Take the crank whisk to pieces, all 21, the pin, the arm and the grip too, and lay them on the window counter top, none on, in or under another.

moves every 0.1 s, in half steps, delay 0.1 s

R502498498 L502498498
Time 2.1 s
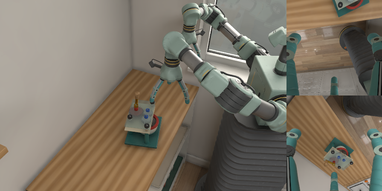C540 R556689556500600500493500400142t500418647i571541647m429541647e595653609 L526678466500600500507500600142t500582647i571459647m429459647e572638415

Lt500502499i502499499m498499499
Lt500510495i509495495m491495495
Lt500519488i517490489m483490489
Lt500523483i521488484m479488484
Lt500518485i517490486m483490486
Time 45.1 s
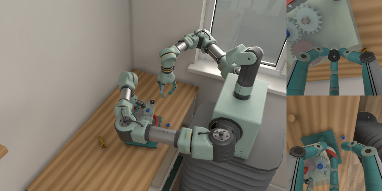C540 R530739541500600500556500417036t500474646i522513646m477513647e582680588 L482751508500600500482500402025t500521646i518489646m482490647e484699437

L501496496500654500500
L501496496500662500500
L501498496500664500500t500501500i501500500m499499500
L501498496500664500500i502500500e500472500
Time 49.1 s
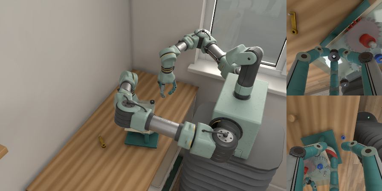C540 R530739541500600500556500417036t500474646i522513646m477513647e582680588 L482751508500600500519500598021t500518646i517491646m484491646e484681438

L501496494500334500500
L501496494500334500500
L503496494500334500500
L503496496500334500500
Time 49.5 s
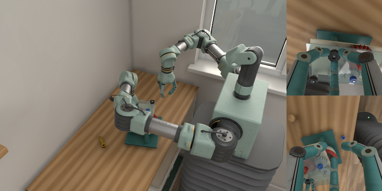C540 R530739541500600500556500417036t500474646i522513646m477513647e582680588 L481751508500600500435500576021t500518646i516491646m483491646e484686437

L503496496500334500500
Re498502500 L503496496500334500500e501536506
L503496496500334500500
L503496496500334500500
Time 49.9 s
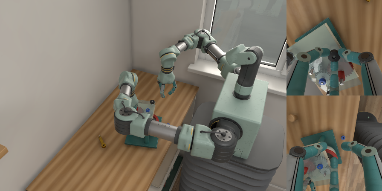C540 R530739541500600500556500417036t500474646i522513646m477513647e582680588 L481751508500600500400500497021t500518646i516490646m483491646e483691437

L503496496500334500500
L503496496500334500500
L503496496500334500500
L503496496500342500500t500492497i490505496m510506495e506540509
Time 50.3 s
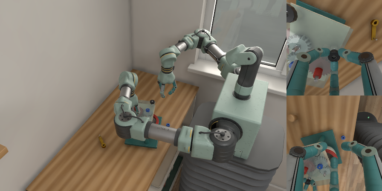C540 R531739541500600500556500417036t500474646i522513646m477513647e582680588 L482751508500600500440500420021t500518646i516490646m483491646e484696437

L501496496500388500500t500497499i497502499m503502499
L501496496500450500500t500501500i501500500m499500500
L501496496500530500500t500502500i501499500m498499500
L503496496500594500500t500503500i502498500m497499500
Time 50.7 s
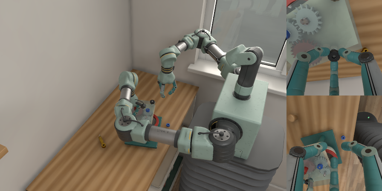C540 R531739541500600500556500417036t500474646i522513646m477513647e582680588 L482751508500600500491500400024t500519647i518490647m482490647e484699437

L501496496500636500500t500503500
L500496498500654500500m498499500
L500498498500662500500t500502500i501499500
L500498498500664500500i501499500m499499500
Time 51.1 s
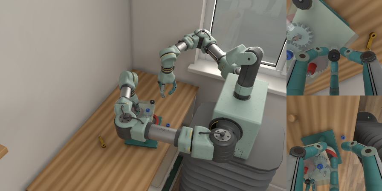C540 R531739541500600500556500417036t500474646i522513646m477513647e582680588 L482751508500600500430500429029t500523647i520489647m480489647e484693437

L503498496500664500500t500501500
L503496496500664500500t500501500i501500500
L503496496500664500500i501500500e502478502
L503496496500664500500
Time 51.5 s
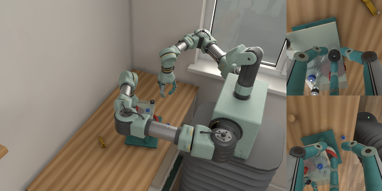C540 R531739541500600500556500417036t500474646i522513646m477513647e582680588 L482751508500600499400500510032t500524647i520488647m479488647e484688437

L501498496500664498500
L501498496500666500500
L501498496500664500500
L503496496502664500500
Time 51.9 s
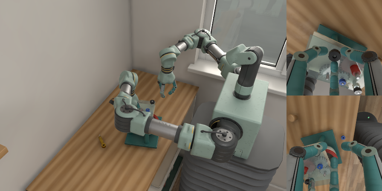C540 R530739541500600500556500417036t500474646i522513646m477513647e582680588 L482751508500600499445500584032t500524647i521488647m479488647e484684438

L503498496500664498500
L501496496500666498500
L500496498500666500500
L500496498502664500500
